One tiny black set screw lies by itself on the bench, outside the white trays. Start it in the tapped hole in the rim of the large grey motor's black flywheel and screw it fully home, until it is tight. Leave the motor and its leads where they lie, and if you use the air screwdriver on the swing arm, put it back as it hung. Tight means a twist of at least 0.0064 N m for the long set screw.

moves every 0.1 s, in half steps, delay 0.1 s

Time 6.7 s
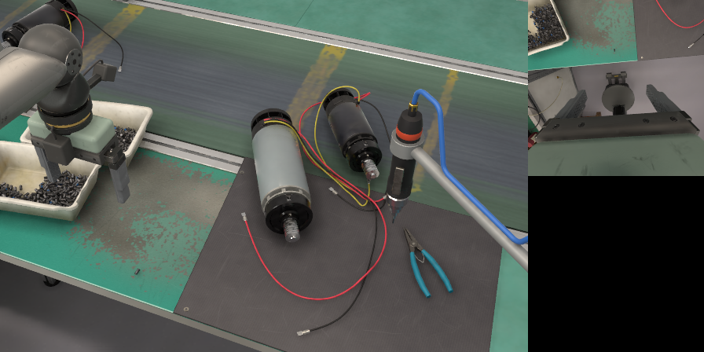C544 R428676423500600499592500460110e389618342

hold
B505500500
B518500500
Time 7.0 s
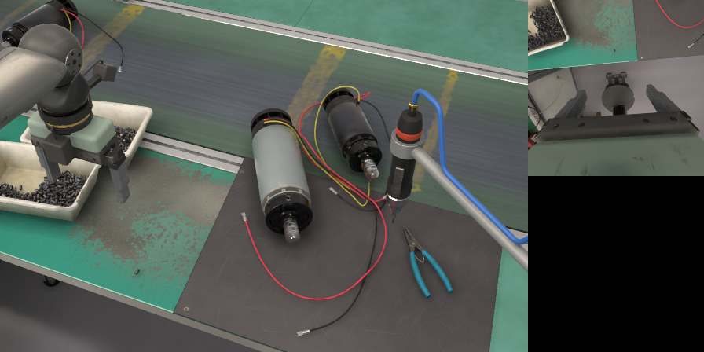C544 R428676424500600499592500460110e389618342

B533500500
B541500500
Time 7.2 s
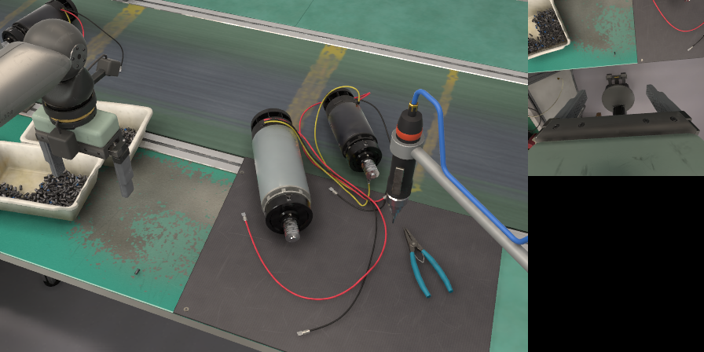C544 R430676428500600500592500460110e390618345

B538500500
B526500500
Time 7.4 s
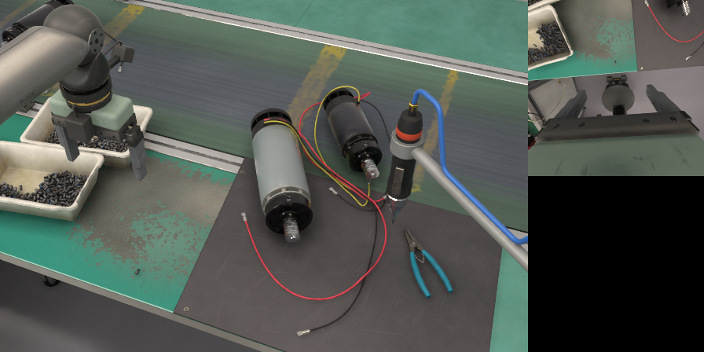C544 R434676437500600499592500460110e394618353

hold
hold
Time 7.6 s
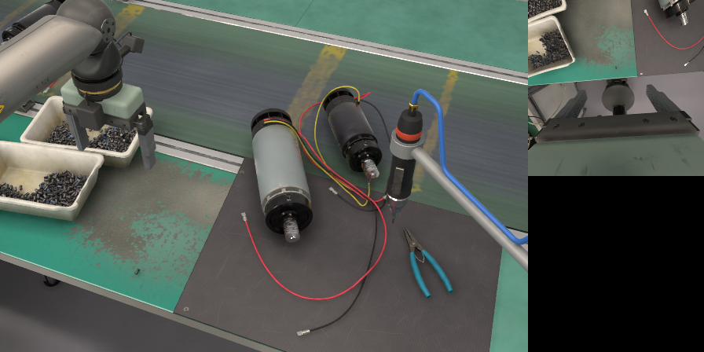C544 R436676442500600499592500460110e397618359

hold
hold
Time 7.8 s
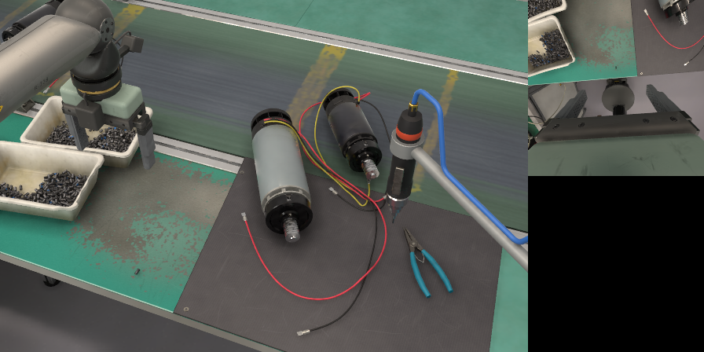C544 R436676441500600499592500460110e397618359

hold
hold
hold
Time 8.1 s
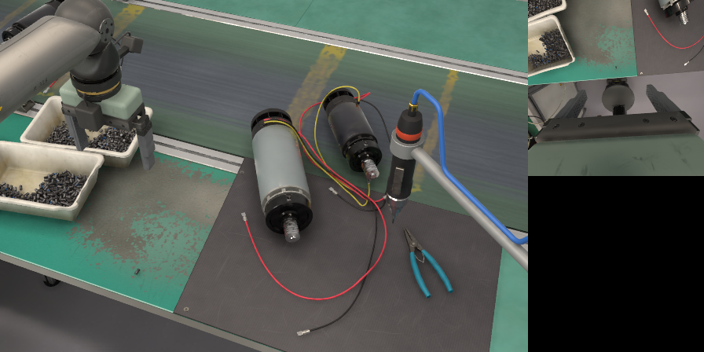C544 R436676441500600499592500460110e397618359

R500502500e500492500
Re500486500
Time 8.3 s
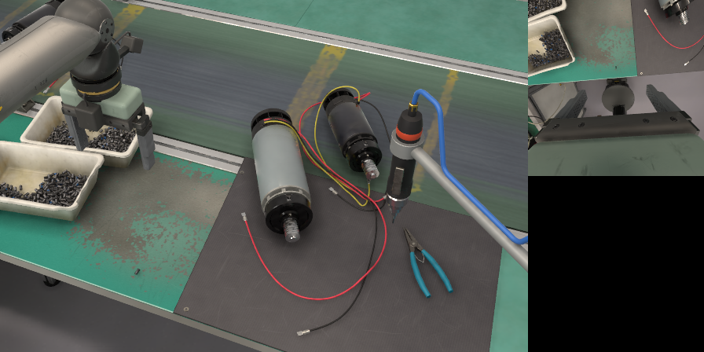C544 R436676441500600499592500460110e397618359

Re500480500
Re500474500
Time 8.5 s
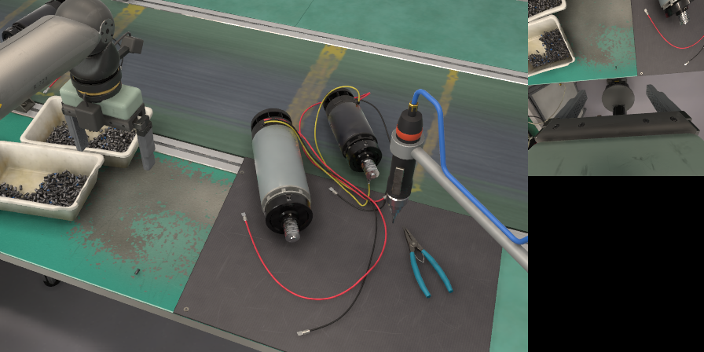C544 R436676441500600499592500460110e397616359

Re500470500
Re501466503
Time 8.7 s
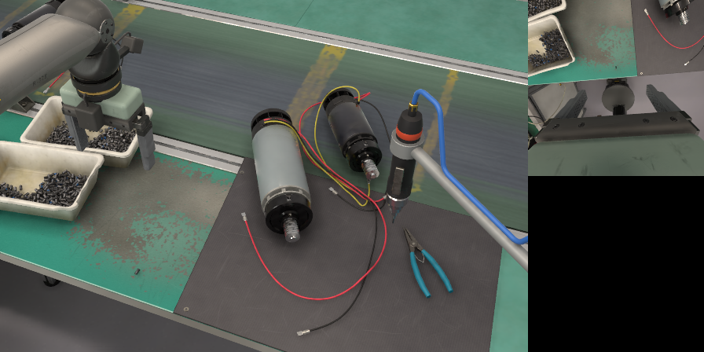C544 R436676441500600499592500460110e397614359

Re501464503
Re501462503
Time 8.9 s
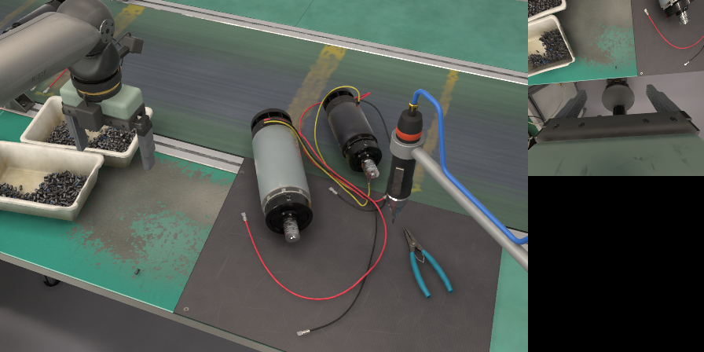C544 R436676441500600499592500460110e397610359

Re503462505
Re503462505
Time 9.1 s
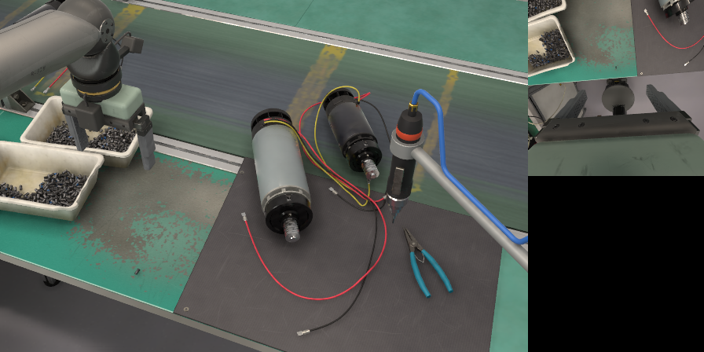C544 R436676441500600499592500460110e397606360

Re503464505
Re504464506
